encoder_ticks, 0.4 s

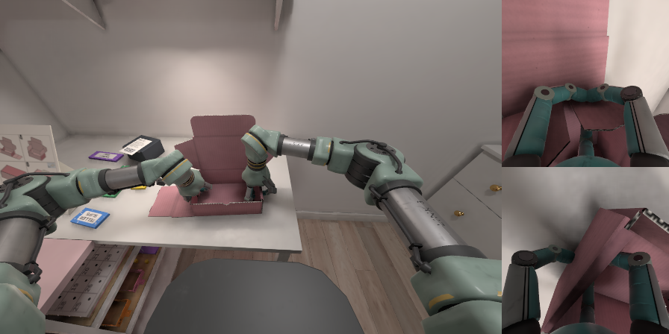R joints 85 11 -91 85 -128 105 126, 514 7 17, 0 1 -100, -8 100 1, 18, tips 0 -25 132, 13 9 130, -5 9 133. L joints 74 48 -83 119 -158 101 74, 527 226 16, 44 3 -90, 74 55 38, 0, tips 0 8 131, 5 -1 131, -11 -4 133. Torso joints 255. Base. Camera 109 5 518, 75 3 -67, 5 -100 0
3015,2170,1015,3010,590,3247,3485,18,0,-25,132,13,9,130,-5,9,133,2894,2597,1102,3403,249,3193,2892,0,0,8,131,5,-1,131,-11,-4,133,255,0,0,2048

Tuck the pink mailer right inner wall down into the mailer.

2978,2207,1056,3033,600,3202,3488,0,0,-5,122,-4,-2,117,14,-8,114,2891,2598,1102,3398,250,3191,2892,9,0,-5,120,-14,8,112,13,8,111,255,0,0,2048
